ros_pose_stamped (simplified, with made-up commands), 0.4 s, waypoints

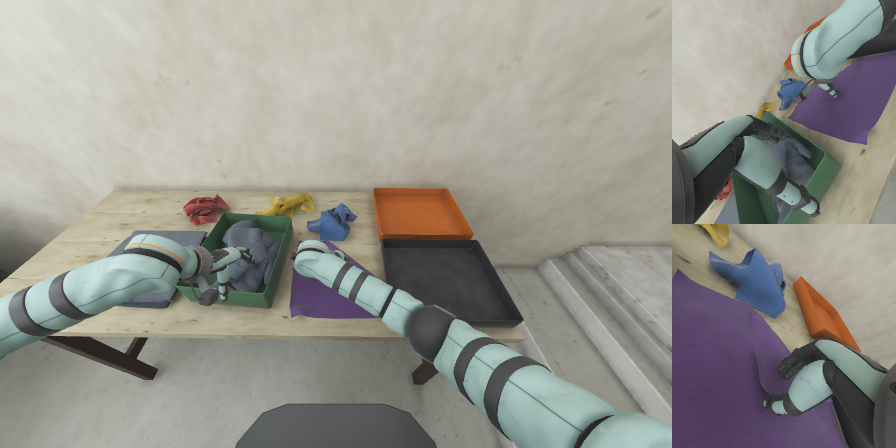R 520 3 824, 1 -1 -100, 77 -64 1, 33, tips 13 16 105, 18 62 105, 4 62 105. L 395 222 983, 0 0 -100, -94 34 0, 81, tips 12 11 103, 18 -89 104, 3 -89 105. Base. Head 0 40. Camera 116 1 1428, 71 0 -70, 0 -100 0
right_pose: {position: {x: 0.5200, y: 0.0031, z: 0.8238}, orientation: {x: 0.905, y: 0.426, z: 0.001, w: 0.005}}
right_gripper: {position: 0.0332}
right_thumb: {thumb_x: 0.0127, thumb_y: 0.0164, thumb_z: 0.1048}
right_index: {index_x: 0.0178, index_y: 0.0621, index_z: 0.1054}
right_middle: {middle_x: 0.0037, middle_y: 0.0623, middle_z: 0.1052}
left_pose: {position: {x: 0.3950, y: 0.2225, z: 0.9827}, orientation: {x: -0.576, y: 0.817, z: -0.001, w: 0.001}}
left_gripper: {position: 0.0806}
left_thumb: {thumb_x: 0.0124, thumb_y: 0.0106, thumb_z: 0.1032}
left_index: {index_x: 0.0179, index_y: -0.0891, index_z: 0.1042}
left_middle: {middle_x: 0.0030, middle_y: -0.0892, middle_z: 0.1053}
base: {forward: 0.0000, left: 0.0000, turn_left: 0.000}
head: {pan: 0.000, tilt: 0.699}

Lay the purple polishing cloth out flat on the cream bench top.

right_pose: {position: {x: 0.5198, y: 0.0029, z: 0.8293}, orientation: {x: 0.905, y: 0.426, z: 0.001, w: 0.005}}
right_thumb: {thumb_x: 0.0128, thumb_y: 0.0163, thumb_z: 0.1048}
right_index: {index_x: 0.0178, index_y: 0.0622, index_z: 0.1054}
right_middle: {middle_x: 0.0037, middle_y: 0.0619, middle_z: 0.1055}
left_pose: {position: {x: 0.3949, y: 0.2225, z: 0.9827}, orientation: {x: -0.576, y: 0.817, z: -0.001, w: 0.001}}
left_thumb: {thumb_x: 0.0125, thumb_y: 0.0107, thumb_z: 0.1036}
left_index: {index_x: 0.0179, index_y: -0.0891, index_z: 0.1043}
left_middle: {middle_x: 0.0031, middle_y: -0.0886, middle_z: 0.1057}
base: {forward: -0.0001, left: 0.0000, turn_left: 0.000}
